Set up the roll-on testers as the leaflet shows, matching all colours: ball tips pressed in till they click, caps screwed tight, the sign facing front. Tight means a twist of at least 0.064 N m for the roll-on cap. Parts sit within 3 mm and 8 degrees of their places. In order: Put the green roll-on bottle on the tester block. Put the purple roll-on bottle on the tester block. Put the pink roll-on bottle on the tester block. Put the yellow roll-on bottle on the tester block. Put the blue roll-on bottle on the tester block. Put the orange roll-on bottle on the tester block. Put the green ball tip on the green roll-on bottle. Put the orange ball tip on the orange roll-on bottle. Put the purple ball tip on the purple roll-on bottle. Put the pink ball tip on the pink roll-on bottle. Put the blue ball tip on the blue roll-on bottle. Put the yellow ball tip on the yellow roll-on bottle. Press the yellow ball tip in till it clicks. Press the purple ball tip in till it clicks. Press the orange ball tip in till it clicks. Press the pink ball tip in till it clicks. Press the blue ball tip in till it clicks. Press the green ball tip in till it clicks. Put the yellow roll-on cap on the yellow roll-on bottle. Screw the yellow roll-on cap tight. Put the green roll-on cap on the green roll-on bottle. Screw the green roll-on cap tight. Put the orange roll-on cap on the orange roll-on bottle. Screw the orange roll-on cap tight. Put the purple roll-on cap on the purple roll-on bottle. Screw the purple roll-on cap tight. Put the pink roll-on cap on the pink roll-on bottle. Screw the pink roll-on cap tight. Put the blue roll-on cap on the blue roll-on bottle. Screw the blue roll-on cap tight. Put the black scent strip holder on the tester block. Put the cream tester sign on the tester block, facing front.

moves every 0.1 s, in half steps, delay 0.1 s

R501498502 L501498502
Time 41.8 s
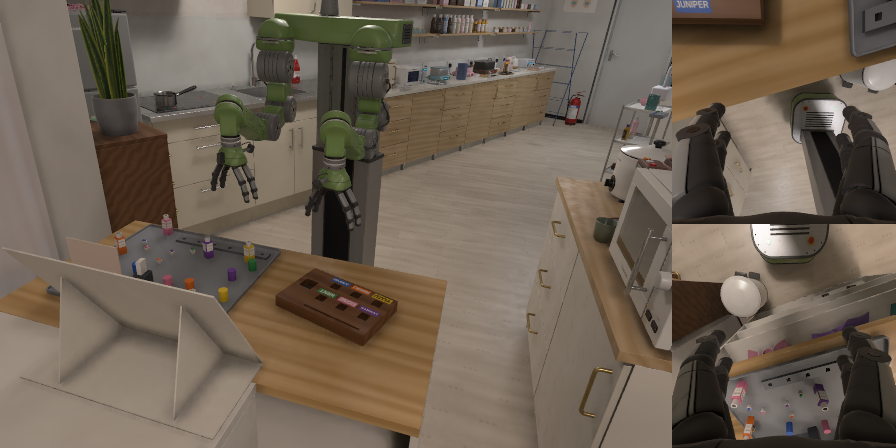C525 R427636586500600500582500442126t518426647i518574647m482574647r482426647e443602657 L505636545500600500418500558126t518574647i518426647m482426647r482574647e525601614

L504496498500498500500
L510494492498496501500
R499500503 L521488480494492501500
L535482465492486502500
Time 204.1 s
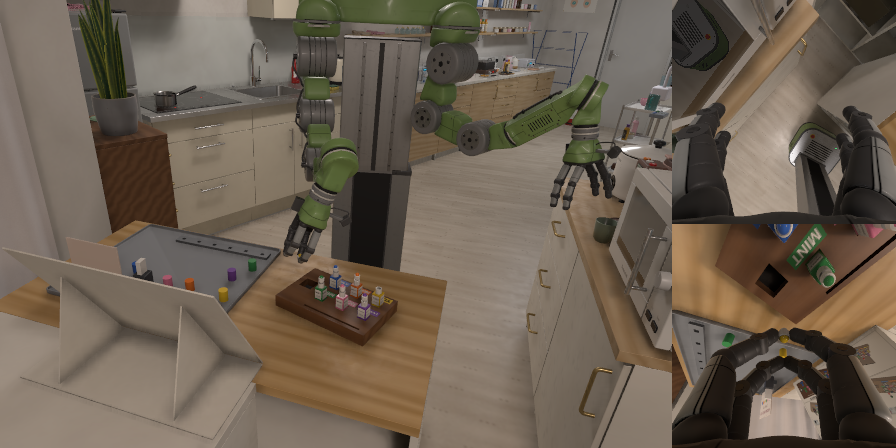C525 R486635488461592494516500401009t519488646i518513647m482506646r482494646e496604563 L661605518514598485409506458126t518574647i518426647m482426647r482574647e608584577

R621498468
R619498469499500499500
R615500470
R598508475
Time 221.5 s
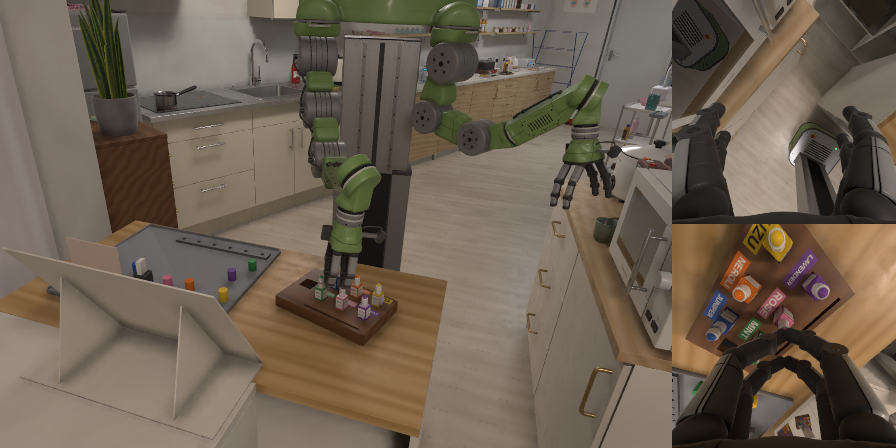C525 R508642470486599497516499401000t518497646i518507647m482505646r482495646e501595546 L662605519514598484409506458126t518574647i518426647m482426647r482574647e608584577

R497524503t500507498i500489495m500493497r500507497
R496524504
hold
hold
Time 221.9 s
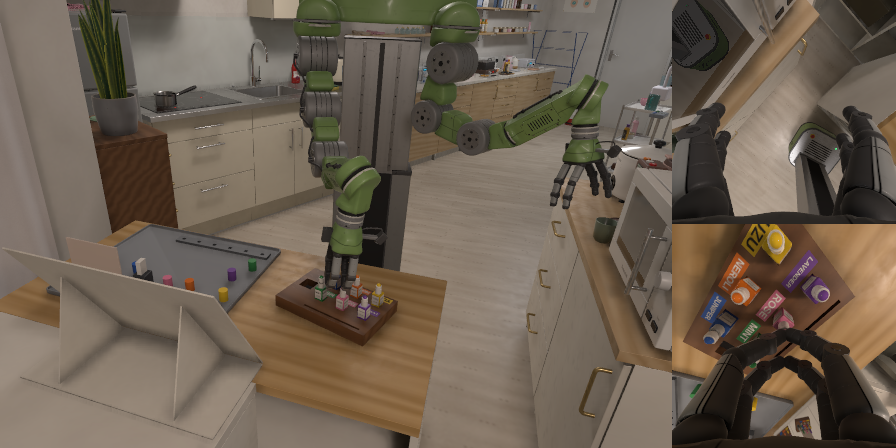C525 R508643470487599497516499401000t518497646i518508647m482506646r482494646e501595546 L662605519514598484409506458126t518574647i518426647m482426647r482574647e608584577

hold
R496502504501500501500
R497480505500500500500
R498462515
R492452536t500503498i500490496m500494498r500506498
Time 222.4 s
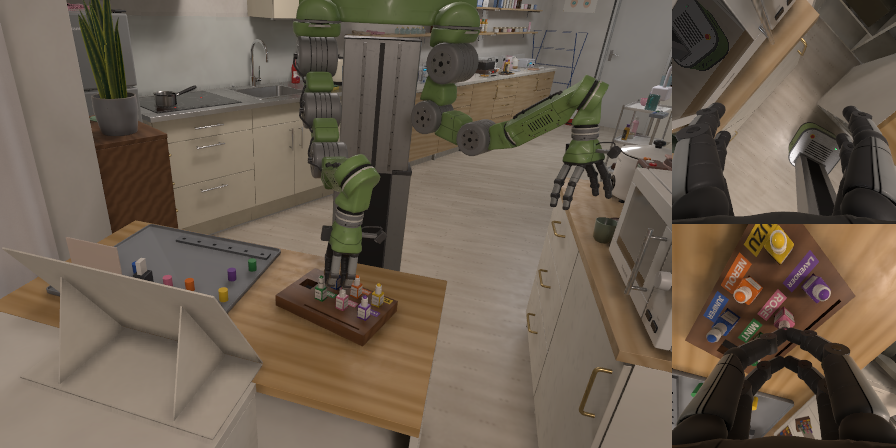C525 R508641470488599497517499401000t518497647i518509648m482506646r482494646e500595546 L661605518514598485409506458126t518574647i518426647m482426647r482574647e608584577

R486466569501500501500i500489496m500494497
R480486589t500504497i500488495m500493497r500507497
R479506585t500508496i500485494m500489495r500511495
R482518564t500510495i500483492m500486493r500514493
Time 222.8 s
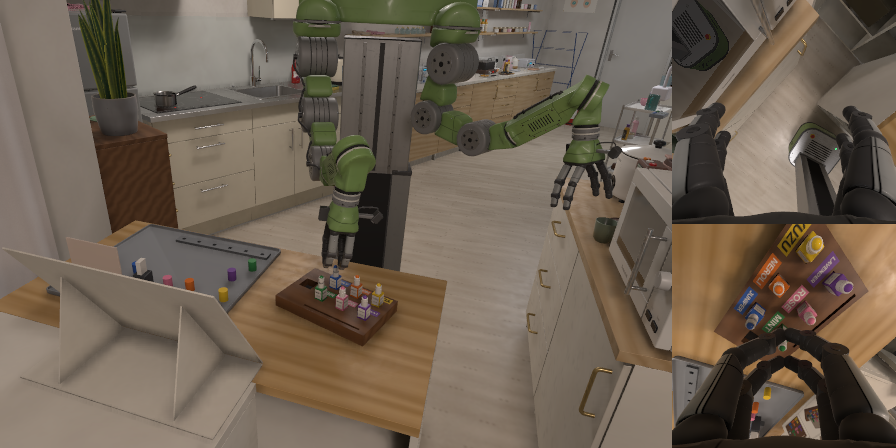C525 R506635483487599496517498401000t518496647i518508647m482506646r482494647e499600556 L662605519514598484409506458126t518574647i518426647m482426647r482574647e608584577

R488524535504500502500t500512494i500481490m500484492r500516492
R495524512i500480490m500484492
R500518503t500513493i500479489m500482491r500518491
R500512503t500514493i500478488m500481490r500519490
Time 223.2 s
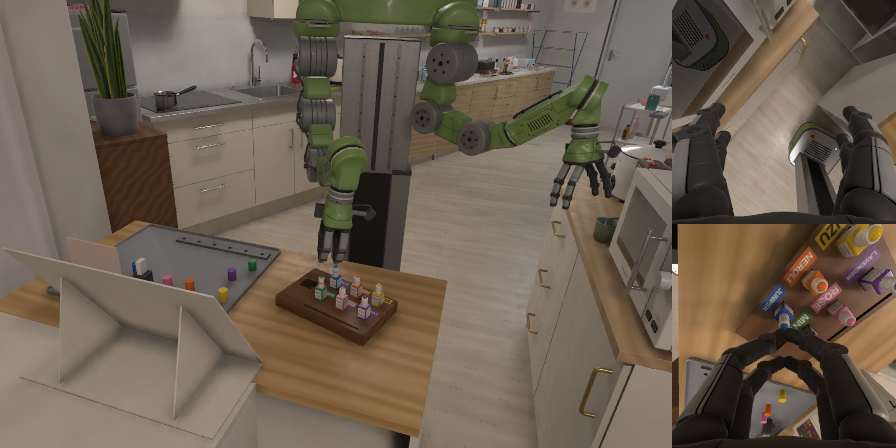C525 R503639492487599497517500401000t518496647i518507647m482506646r482495646e497605564 L661605519514598485409506458126t518574647i518426647m482426647r482574647e608584577

R500512503t500515492i500476487m500480489r500520489
R500512506i500475486m500479488r500521488
R500516506t501514493i500479489m500483491r500517491
R498522504t501509496i500485493m500489495r500511495
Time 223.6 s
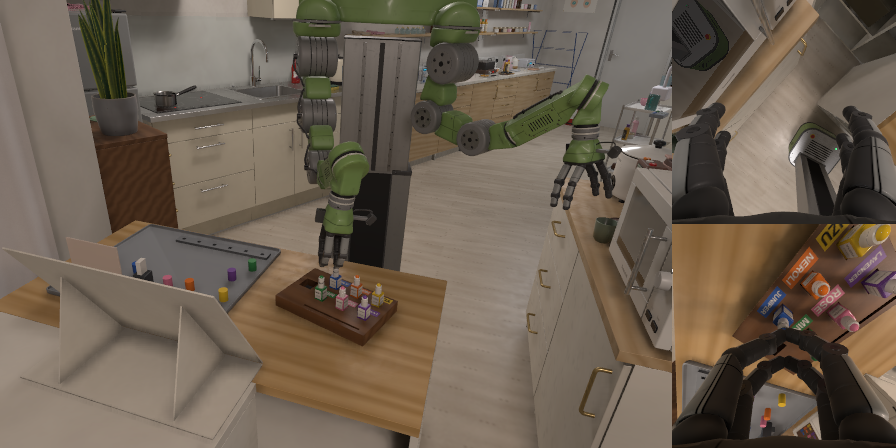C525 R504641491487599497517500401000t518497646i518507647m482505646r482495646e497606564 L662605519514598484409506458126t518574647i518426647m482426647r482574647e608584577

R497524503t500507498i500489495m500493497r500507497
R497522503
R496522504
hold
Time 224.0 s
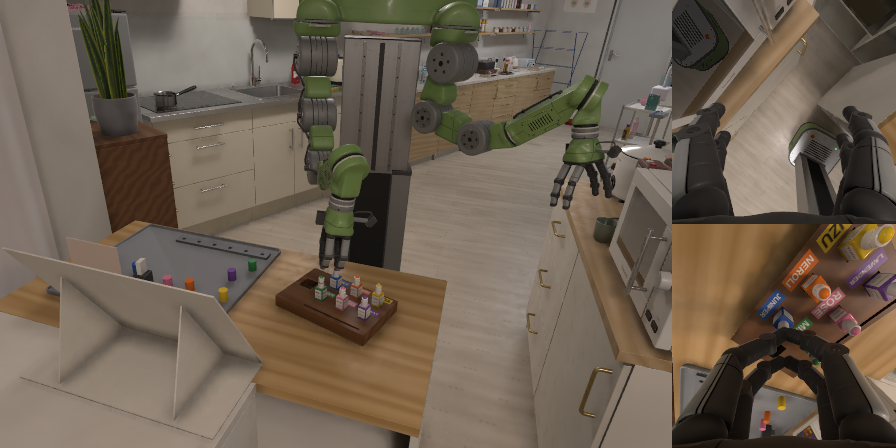C525 R504643491487599497517499401000t518497646i518508647m482506646r482494646e497607564 L662605519514598484409506458126t518574647i518426647m482426647r482574647e608584577

hold
hold
R497500505501500501500
R496478501500500500500
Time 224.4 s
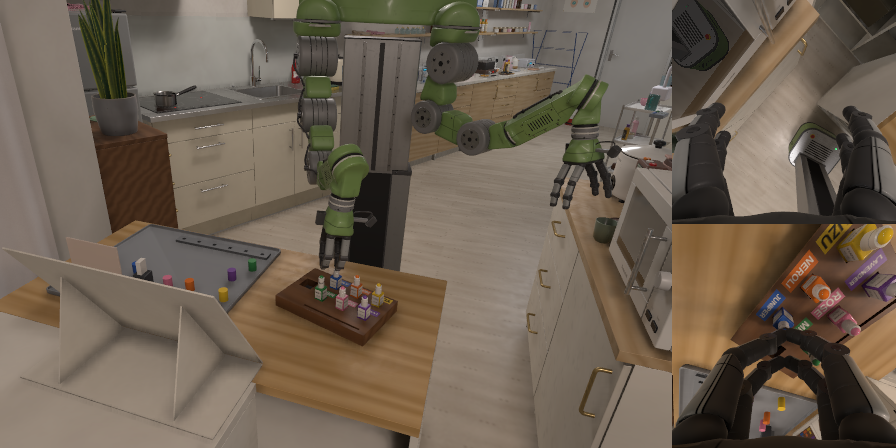C525 R504643491488599497517499401000t518497646i518508647m482506646r482494646e497607564 L662605519514598484409506458126t518574647i518426647m482426647r482574647e608584577

R485462484t501504498i500489496m500493497r500507497
R473456470500500503500r500506497
R463470458i500488495r500507497
R459488451t500507496i500486494m500490495r500510495
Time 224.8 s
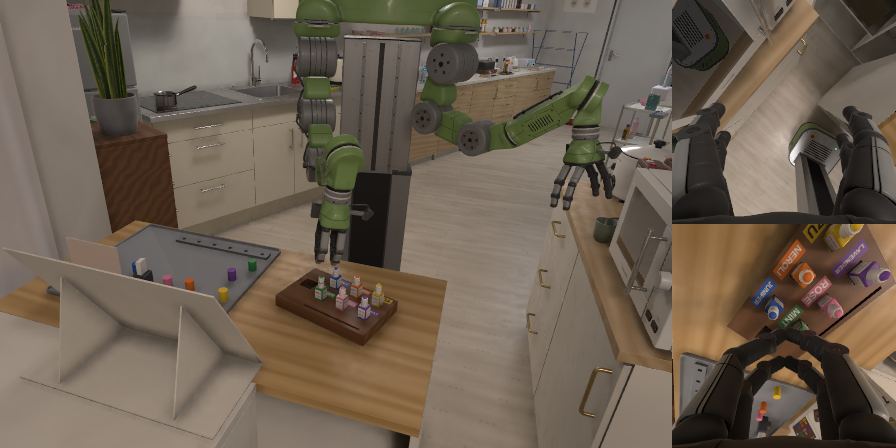C525 R500636486487599497517499401000t519496647i518508648m482506646r482494646e496603560 L661605518514598485409506458126t518574647i518426647m482426647r482574647e608584577

R470504463501500501500t500508496i500484493m500488495r500512495
R481512479t500510494i500482491m500486493r500514493
R492508494t500511494i500481490m500484492r500516492
Rt500512494i500480490m500483492r500517492e498482510
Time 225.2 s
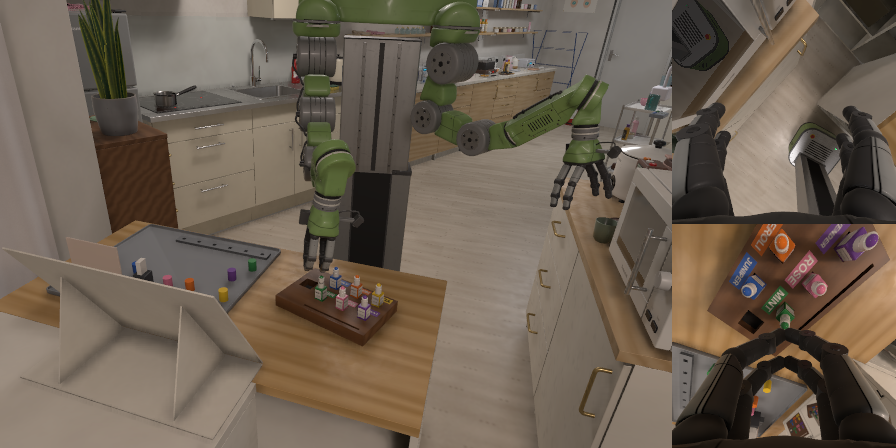C525 R495637479486599499517501401000t518496646i518507647m482506646r482495646e495600553 L661605518514598485409506458126t518574647i518426647m482426647r482574647e608584577

R498498504497500500500t500513494i500479489m500482491r500518491
R498498504t500514493i500477488m500481490r500519490
Rt500515492i500476487m500480489r500520489
R499502501i500475486m500479488r500521488
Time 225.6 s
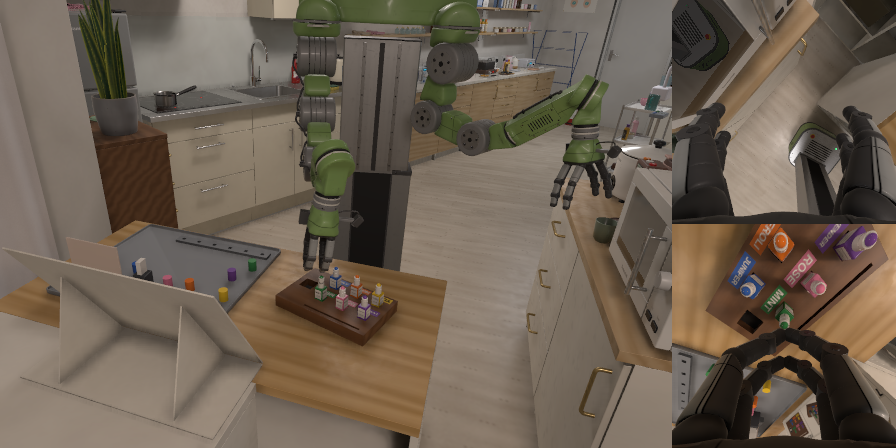C525 R495637479486599497517500401000t518497646i518507647m482505646r482495646e495600553 L661605519514598484409506458126t518574647i518426647m482426647r482574647e608584577

R499510501t500516491i500474485m500478487r500522487
R499518501t500517490i500473484m500476486r500523486
R499518501t500518490i500472484r500524486
R498518504t500518490i500471483m500474485r500525485
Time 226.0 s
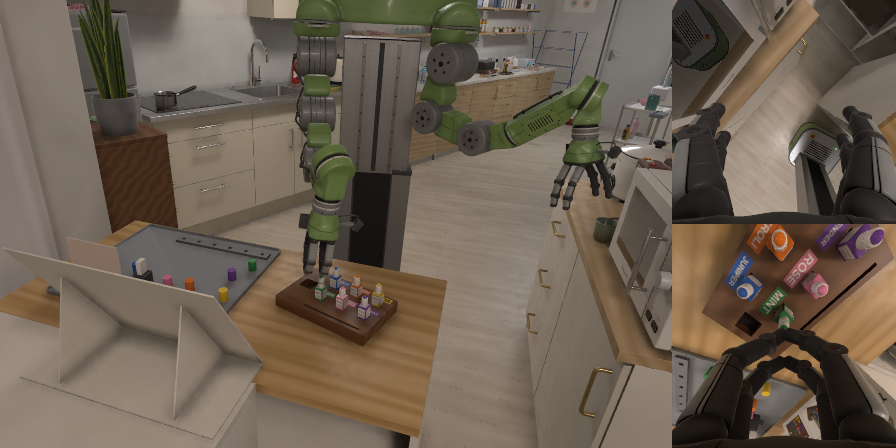C525 R495640479486599498517500401000t518497646i518507647m482505646r482495646e495601553 L661605518514598485409506458126t518574647i518426647m482426647r482574647e608584577

R497518503500502500500t500519489i500470482m500473484r500526484
R497520503t500519490i500472484m500476486r500524486
R497524503t500515493i500478488m500482490r500518490
R497528503t500510496i500484492m500488494r500512494
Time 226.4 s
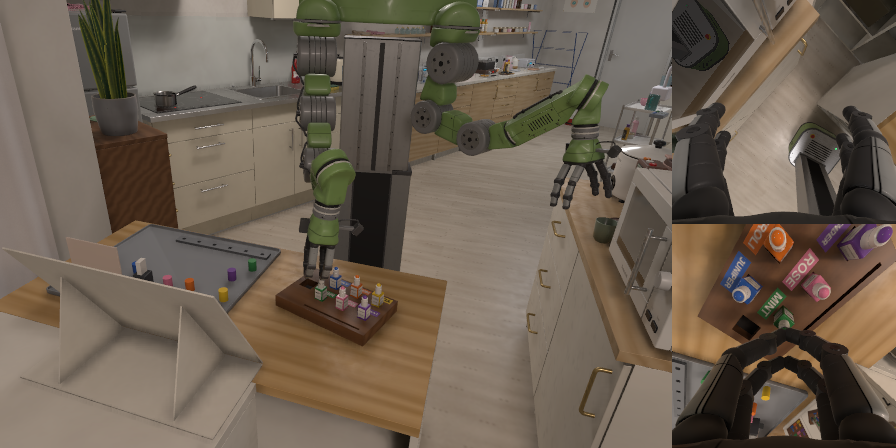C525 R495642479487599497516500401000t518497646i518507647m482505646r482495646e495602554 L662605519514598484409506458126t518574647i518426647m482426647r482574647e608584577

Rt500507498i500489495m500493497r500507497
R496524504
hold
hold
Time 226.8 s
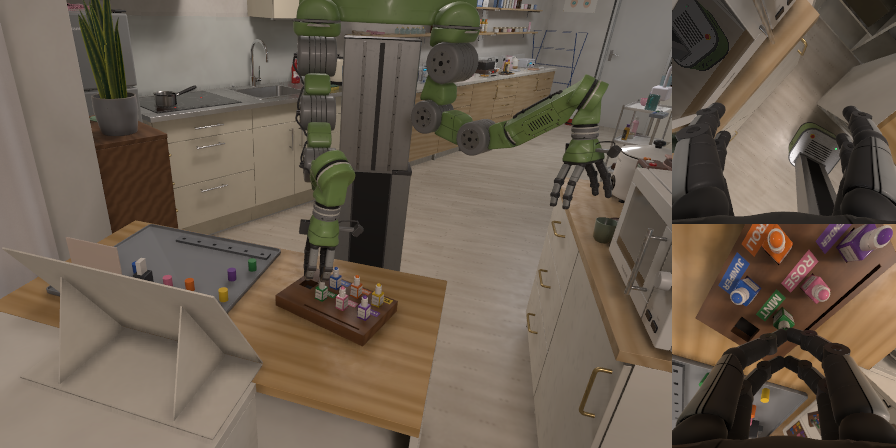C525 R496643478487599497516499401000t518498646i518509647m482506646r482494646e494602554 L662605519514598484409506459126t518574647i518426647m482426647r482574647e608584577

R496498504501500501500t500505498
R493476504500498500500t500499499i500494497m500499498r500501498
R476458500500490500500t501487500i500507499m500510500r500490500
R452452503500478500500t500484500i500516500m500518501r500482501
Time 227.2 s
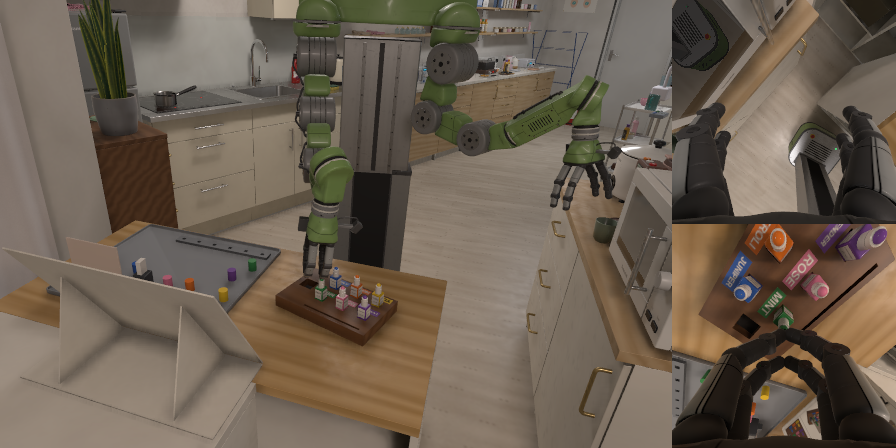C525 R494640478488599497518499402000t518495646i518508647m482507646r482493646e494602554 L661605518514598485409506459126t518574647i518426647m482426647r482574647e608584577

R417466506499460501500t500481501i500517500m500517501r500483501
R392486508499446501500
R381498507500442500500t500494500i500505500r500495500
R379500503499442501500
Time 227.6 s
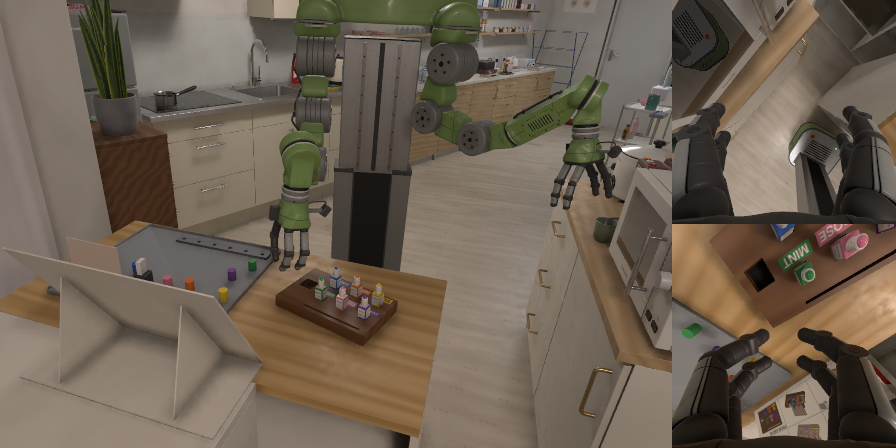C525 R476634479489599492549499413032t518476647i518524647m482524647r482476647e487601555 L662605519514598484409506458126t518574647i518426647m482426647r482574647e608584577

R381500501497440503500
R384502504498440504500
R392518508498446504500
R405538507497452505500
